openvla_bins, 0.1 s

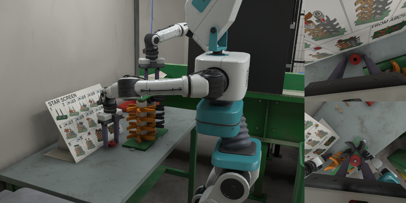R -4 -62 1580, -1 96 28, 96 -7 26, 42. L -206 208 1498, -1 96 28, 58 -22 78, 65. Base. Camera 630, 1 -96 -27

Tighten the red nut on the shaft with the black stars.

128 128 128 128 148 134 65 128 128 128 128 128 128 130 128 128 128
